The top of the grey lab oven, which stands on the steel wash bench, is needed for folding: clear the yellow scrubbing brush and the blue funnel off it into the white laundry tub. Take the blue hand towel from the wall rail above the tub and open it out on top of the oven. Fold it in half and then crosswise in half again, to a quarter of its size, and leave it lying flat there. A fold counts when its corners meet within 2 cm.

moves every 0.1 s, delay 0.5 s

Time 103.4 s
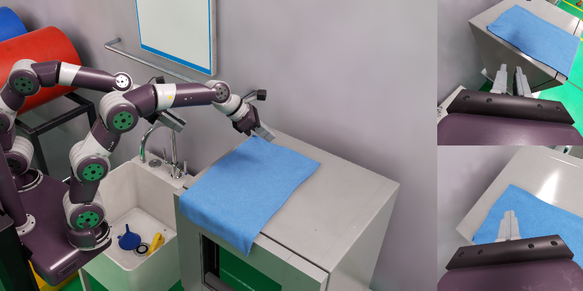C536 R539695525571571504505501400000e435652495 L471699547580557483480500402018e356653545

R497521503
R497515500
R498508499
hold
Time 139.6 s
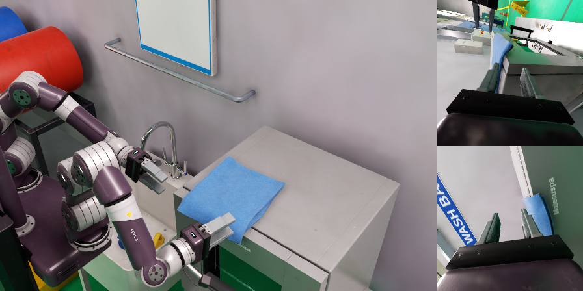C536 R505709447579494561495599515045e431661446 L458720497577527443482596521048e361660537

R502516505499501497500 L506502495502501498500
R500508504
hold
R498499502500500500500
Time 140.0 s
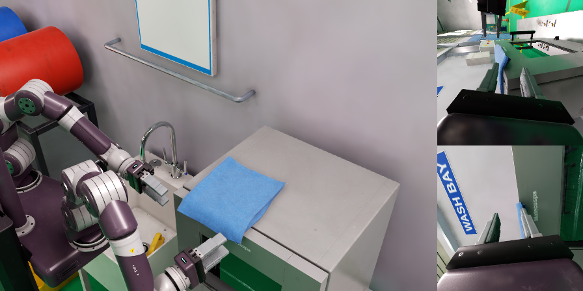C536 R503721443577482561512598513045e436673436 L461723488577524440497594534048e365665534

R499499501 L499499501
hold
hold
R501499501 L500500501
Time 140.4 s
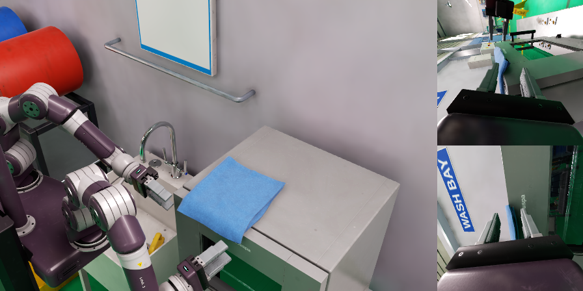C536 R504726444577481561515598512045e439677434 L463724487576524440499593536048e367666533

R502500502 L502500502
R501500503 L502499503
hold
hold
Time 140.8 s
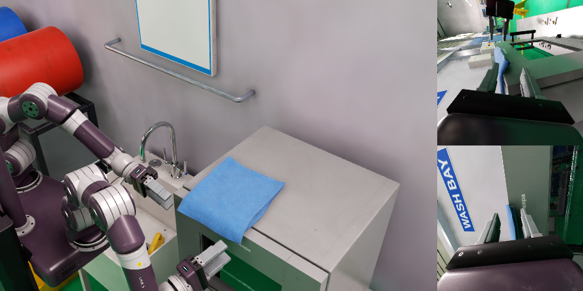C536 R504726444577480561515598512045e439677434 L463724487576524440498593536048e367666533

R499499501
hold
R501499503500499500500 L502500498
R505498506501496499500 L507499494500498500500
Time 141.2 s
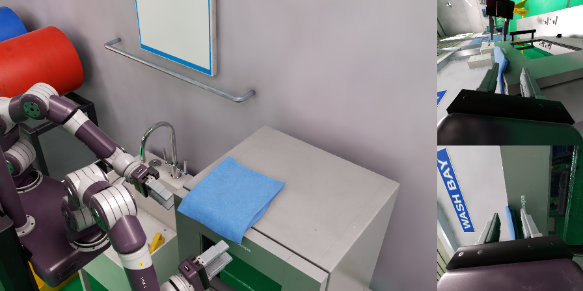C536 R505726444577480561515598512045e439677434 L464724487576524440498593536048e368666533

R509497509501494499497 L511499490500497500500
R510496510500493499500 L513500488500497500500
R509496510500494500500 L513499489500497499500
R507497510500495500500 L512498491
R506497509500496500500 L510498492500498500500
R505497508500497500500 L509499493500498500500
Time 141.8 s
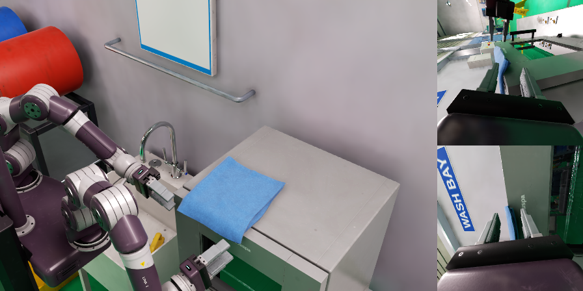C536 R506726446574479564515598514045e442678435 L466724485578524442498593536048e369667532

R503498506 L506499495
R501499503
hold
R499499501500500500488 L499499502500499500483
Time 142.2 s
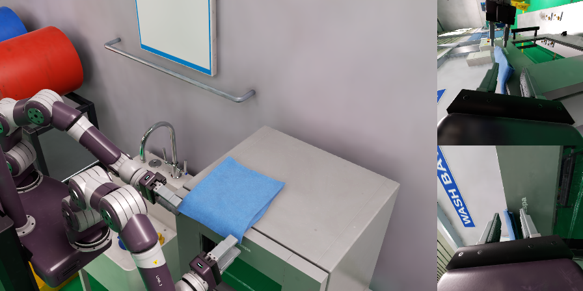C536 R511725450568479570514598515042e445679436 L473724480580524444497593536048e373670528

hold
R499498501
hold
R499499501500500499486 L499499501500500500486
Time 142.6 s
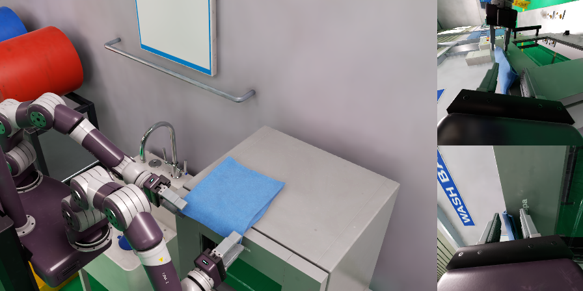C536 R512724451567479571514598516042e446679437 L475724477580524445496593536048e374671527

R499497501
R500495502500500500492 L500498502500500500492
R500494503500500500492 L500497503500500500492
R500495503500500500495 L500497503500500500495
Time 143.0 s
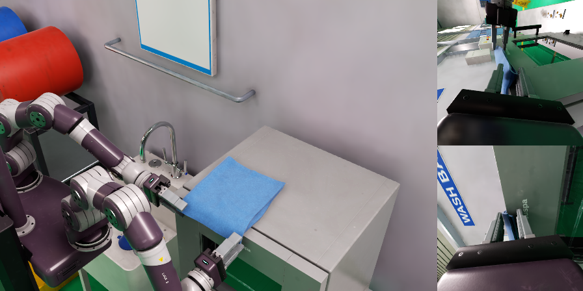C536 R512724451567479571514598516030e446679437 L475724478581524446496593536031e374671527

hold
hold
hold
hold
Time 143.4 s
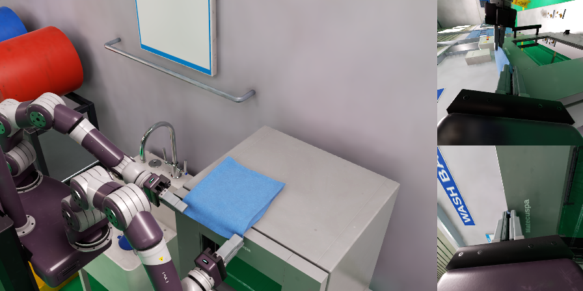C536 R513723451567479571514598516007e446679438 L475723478581524446496593536008e374670527

hold
R499498503 L498499502
hold
hold
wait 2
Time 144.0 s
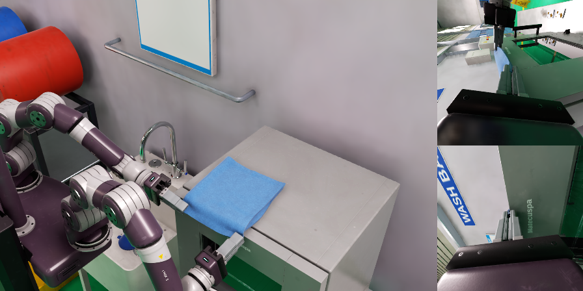C536 R513722452567479571514598516004e446678438 L476723478581524446496593536006e374670528

hold
L499499502
hold
R499498502499500500500
R499496502497500502500 L499497502497500501500
R499494502496500504500 L499493502494499503500
R499492502495500505500 L499491502492498505500
R499491501494500505500 L499491502491497505500
R499491501493500506500 L499491501490497505500
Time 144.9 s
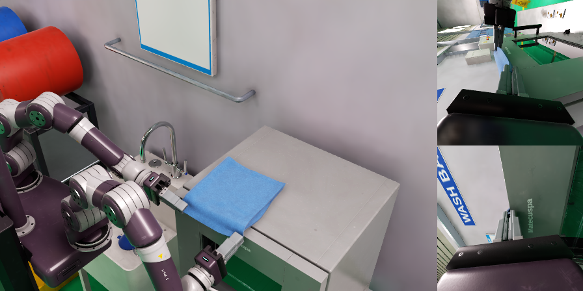C536 R513722452567479571514598516004e446678438 L475723478581524446496593536006e373670528

R498490500493500506500 L499490501490497505500
R498490501493500506500 L499490502490497506500
R500490503493499506500 L499489502490498506500
R502489505492499507500 L501488505489497506500
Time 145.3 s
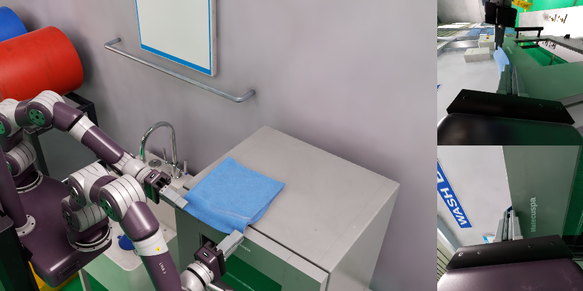C536 R513719452568488572508599509004e442672441 L475720479580524446490596527006e373669528

R503487506490499508500 L503487508487496508500
R503486508490499509500 L505485509485497509500
R503485509490500509500 L505485509485497509500
R504486508489500509500 L504485509485496509500
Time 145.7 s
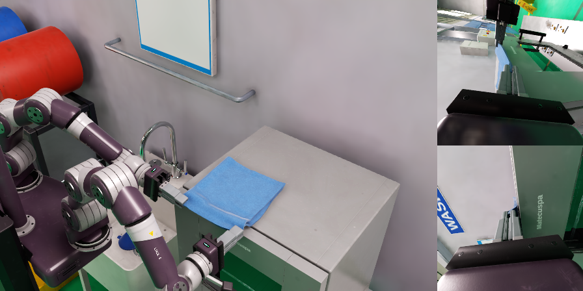C536 R512716452568501573499600499004e438666445 L475716479581523446480597512006e372666529

R504486508489499510500 L504484509485496509500
R503485508489499509500 L505484509485496509500
R503485507489499509500 L505485509485496509500
R504486508490499509500 L504485509485497509500
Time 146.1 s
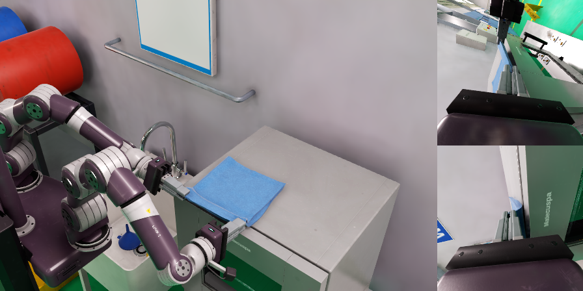C536 R514710455566519573487598486004e434658451 L477710481580522445468594491005e372664530

R504487509490499508500 L505486510485497509500
R504488510491499507500 L506488512485496509500
R505490510492499506500 L506489512486496509500
R505492511493499505500 L506491512486497509500
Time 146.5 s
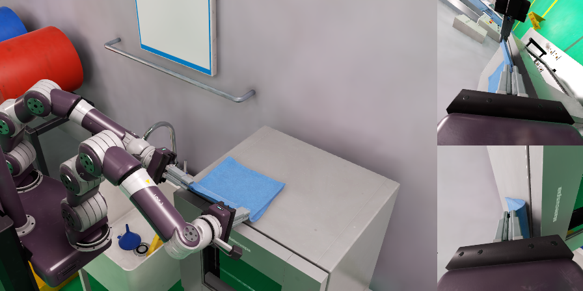C536 R516704458561539569474592470004e431653458 L480704485580521445456584469005e372661532

R505492511494499505500 L507492512486497509500
R505492511494499505500 L507492513486497509500
R505493511494499505500 L507492513486497509500
R505493512494499505500 L506492513486497508500
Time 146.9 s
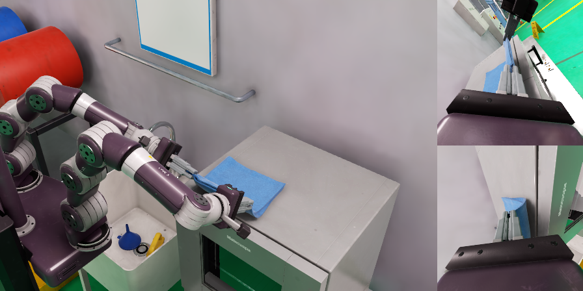C536 R519699461554556563464583458004e431651462 L483698489580520444447568449005e373660534

R505493512494499505500 L506492513487497508500
R505493511494499505500 L506491512487497508500
R504493509494500504500 L506492511488497508500
R503494507496500503500 L504495508491498506500
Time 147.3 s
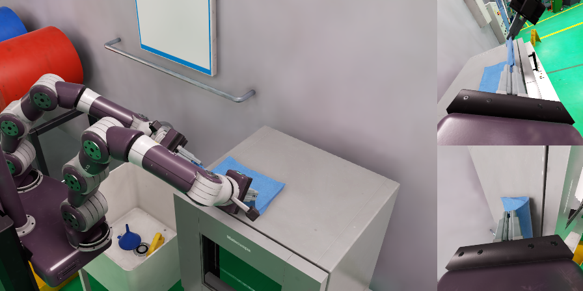C536 R522696466549565558458576450004e433651465 L487695494580520443441548435005e376660536

R501496505497499502500 L501496506494498504500
R499498502 L499497503497499502500
hold
L498499499499500500500
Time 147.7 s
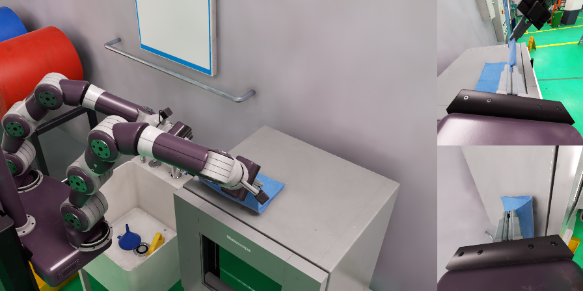C536 R525693470542574552453567443004e437652467 L490692500580519443439526425005e378660538

hold
L498499500
hold
hold
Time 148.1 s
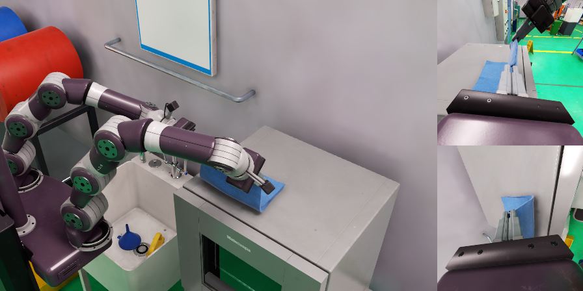C536 R526692472540577550452564440004e438652467 L492691502580519443440517422005e379660539

L497499500
R497498499 L496498499
hold
R497499499
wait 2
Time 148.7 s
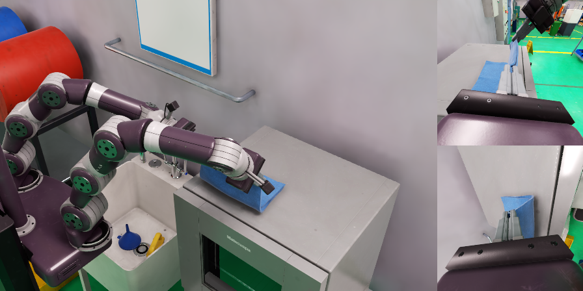C536 R526692472540577550452564440004e438652467 L492691502580519442440517422005e379660539

hold
hold
R500500504499500501500 L501501504497500502500
R502501507498500502500 L503502508493499505500
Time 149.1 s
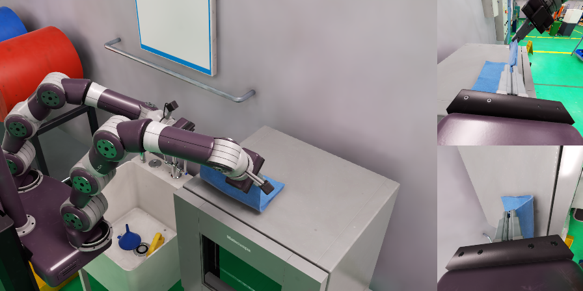C536 R526692472540577550452564440004e438652467 L491690501580519442440517422005e378660539

R505503511497499502500 L506503512490498506500
R507504513497499502500 L508504515489497507500
R507504513497499502500 L509505516488497508500
R506504513497499502500 L509505516487498508500
R506504513496499502500 L508504515487498508500
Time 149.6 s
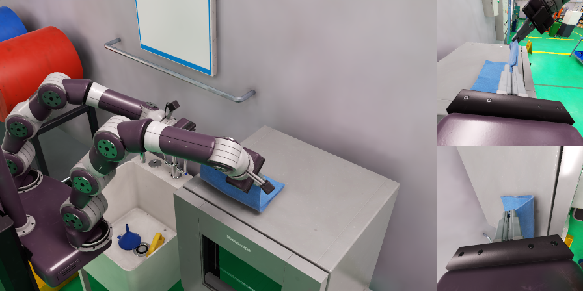C536 R527693473539578549451563440004e439653468 L492691503579519442439511421005e380661540

R506504513496499502500 L507503514488498508500
R505504511497499502500 L506505513489497507500
R503505509 L505506510490497506500
R502505507499499501500 L504506508490498506500
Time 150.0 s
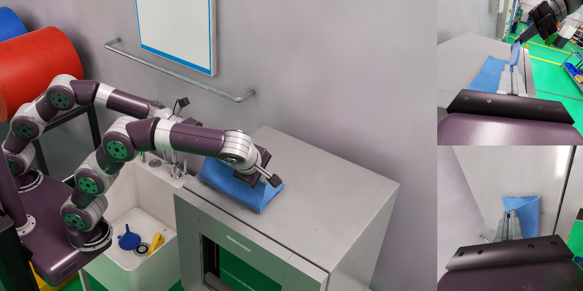C536 R531695479536581546450558436004e443655470 L497694509579518441442489419005e384665543

R502506506498499501500 L502506507490498506500
R502506506 L502507507490498506500
R502506507499500501500 L503507507491498506500
R502507507499500501500 L502508507491498506500
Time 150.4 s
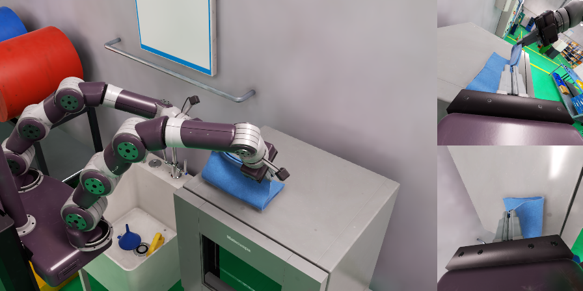C536 R534697484533584543449554433004e448657472 L501696515579517441447470421005e388668545

R502507506498499500500 L502507507491498506500
R501507506498499501500 L502507507491498506500
R501506506 L502507506491498506500
R501506505 L502506505491498506500
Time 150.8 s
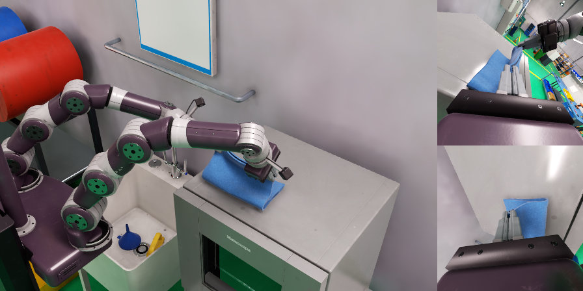C536 R536700487531585542449552432004e450659473 L504700518579516441453454425005e391671547

R500506504499500500500 L501506505492498505500
R500505503 L500505504493499504500
R500505502499500501500 L500505503493499504500
R499506502498500501500 L500505504493498505500
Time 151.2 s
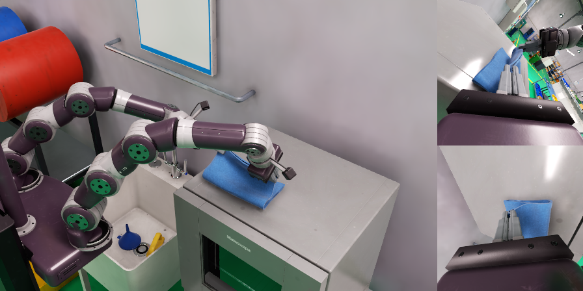C536 R538704490529587541449550430004e452660474 L506703521579516441460440431005e393674549

R499506502 L501505504493498505500
R499505502 L501505504493499504500
R499505502499500501500 L500505504493499504500
R499505502 L499505503494499504500
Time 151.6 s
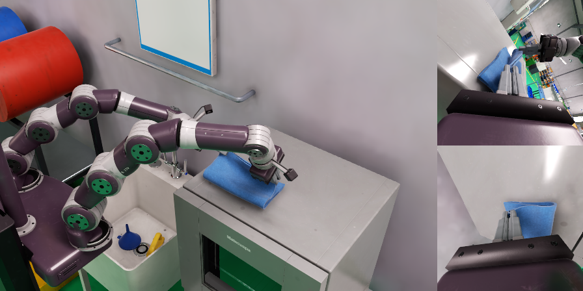C536 R539707491529587540449549430004e454661475 L507706523579515440466429438005e395677550

R499504502 L499504502495499503500
R498502501499500500500
L498499500499500500500
hold
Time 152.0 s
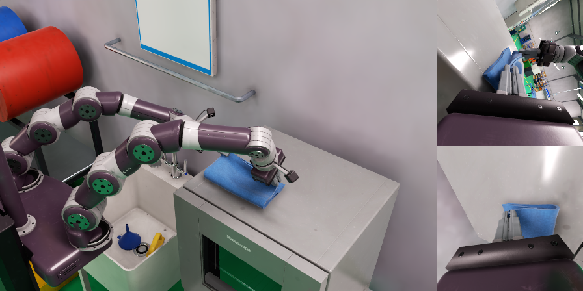C536 R540710492528588538448548429004e455662476 L508709525579514440473421445005e396679551

hold
hold
hold
hold
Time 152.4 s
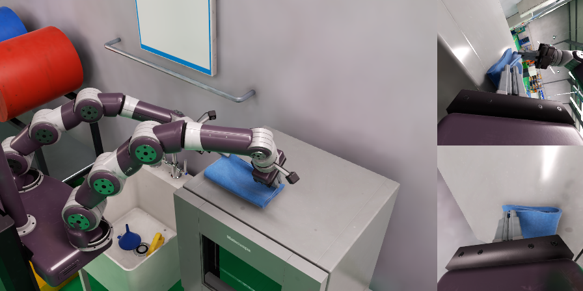C536 R540712493528588538448547429004e455662476 L509710525579514440475418448005e397680551

L497499499
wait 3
R498499500500500500510 L497497499500500500510
R498499500500500500518 L497495498500500500520
L497494498
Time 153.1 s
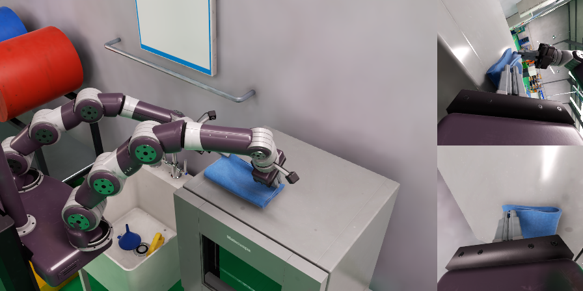C536 R540712493528588538448547429004e455662476 L509710525579514440475418448005e397680551

L496495498
hold
R498499501 L496498500
R502499506502500498500 L493498505
R507498511505500497500 L489498509
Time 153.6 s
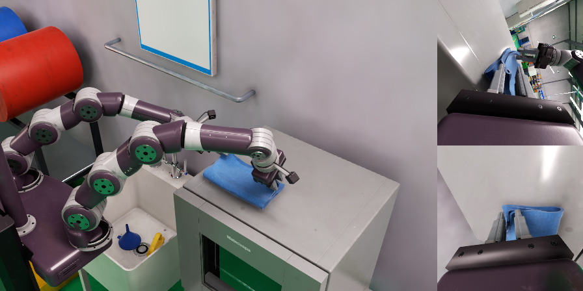C536 R540712493528588538448547429022e455662476 L508709525579514440475418448025e397679551

R509498513506500496500 L487497511
R509496512505500496503 L486496511502500500503
R506492507504500496500 L486495509507500498500
R503488501503500496507 L487493507511500497504
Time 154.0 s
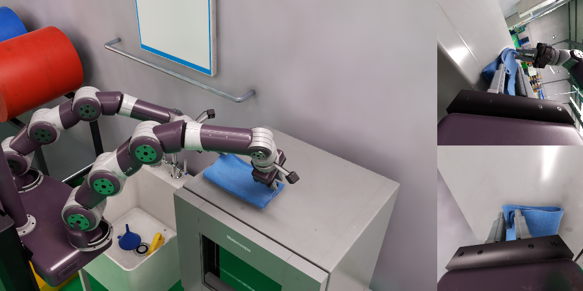C536 R541712494529588539448548429022e455663477 L507708525579514441475418448025e396678551

R501485498502500497500 L486491506514501497500
R500484497502500497504 L486490506515501497503
R500484498502500497500 L486490507515501497500
R501484498502500497503 L487491508515501497503
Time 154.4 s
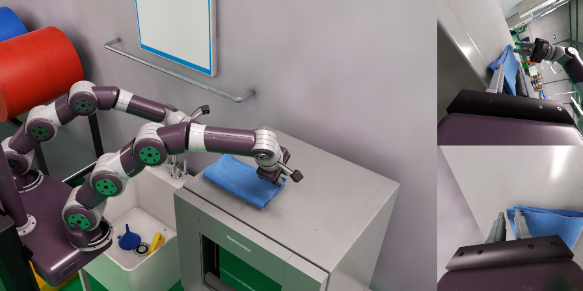C536 R545710499533583545451556433025e457664477 L502707530580515441474421444028e392674553

R501484498502500497500 L487491508515502497500
R501484498502500497504 L487490507515502497503
R501484497502500497500 L486490507516502498500
R501484497502500497503 L485490507516502498503
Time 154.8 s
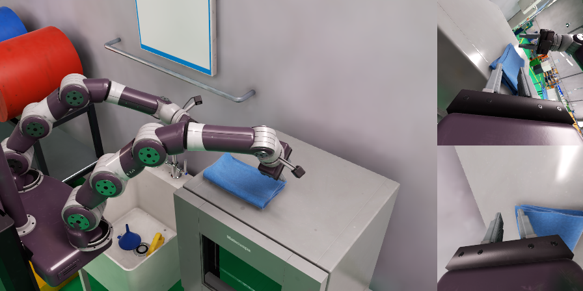C536 R547704498537580547454560434033e457664476 L497704533580524445470436429035e386667553

R501484498502500497500 L486491506514503498500
R500486498501500498500 L488492506513503499500
R500489499501500498500 L491494505510502499500
R499493500 L493496503506501500500
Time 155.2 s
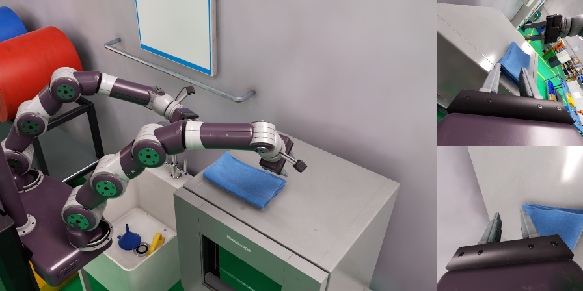C536 R548698497540577550457564436040e457664475 L492700537580532450465456417041e380662552

L495497502503501500500
R498498499 L497498500
hold
hold
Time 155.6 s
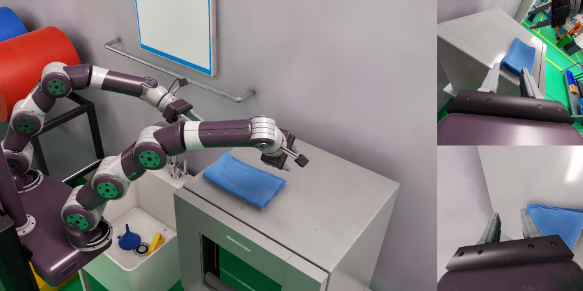C536 R549692496542575551459566437043e458665474 L488697540579539454461474412044e375658552

L498499500
hold
hold
R497498500
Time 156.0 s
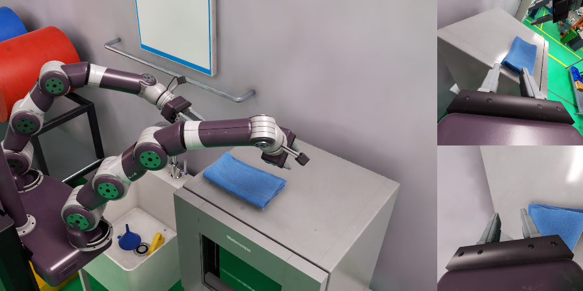C536 R549691496542575551459566438043e458665474 L487696540579541454461476411044e375657552

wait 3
L503502491503502500507
L510505482507505501519
L517509472510508501500
L522512466512509501509
L523515464513510501500
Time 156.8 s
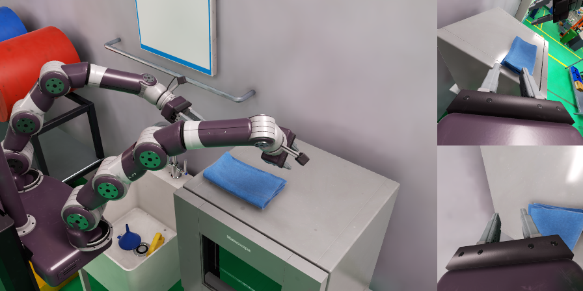C536 R549691496543574551459567438043e458665474 L487696540579541454461476411044e375657552

L520516468512510500500
L513518477509507500500
L507519487505504499500
L502518494
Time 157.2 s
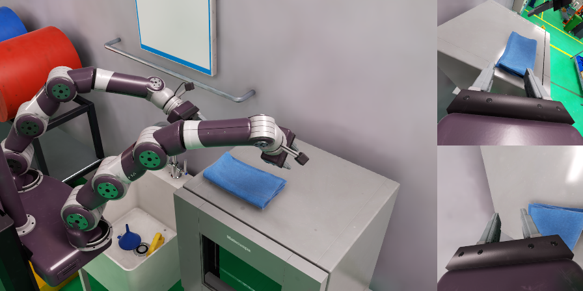C536 R549691496543574551459567438043e458665474 L495700529573549452451488413072e384663548

L499514498500501499500
L498512499
L498511500500500500500
L498507500
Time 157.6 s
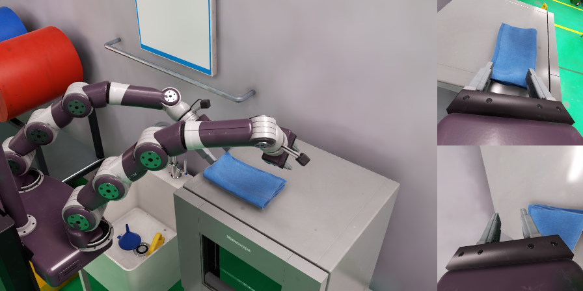C536 R550691496543574551459567438043e458665474 L502709518567556452442500419072e393673544

hold
hold
hold
hold
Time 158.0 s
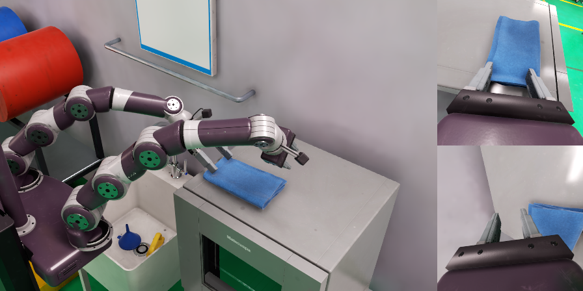C536 R549691496543574551459566438043e458665474 L502714518567556451441500419072e394674544

R497497498501500499507 L498494500
R495494496501500498515 L497484500500500501503
R493492493502500498500 L494477503
R491489492502500497512 L488472508500499500507
R489488490502499497500 L478473516498497499500
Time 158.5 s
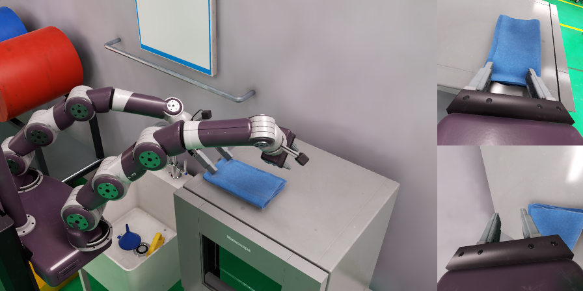C536 R549691496543574551459567438043e458665474 L502715518568555451441500419072e394674544

R488486488502499496511 L470475522497496498507
R488486488503499496500 L466478526497496497500
R489488488502498497509 L466479527497496497505
R491489488502498497500 L470481525498496498500
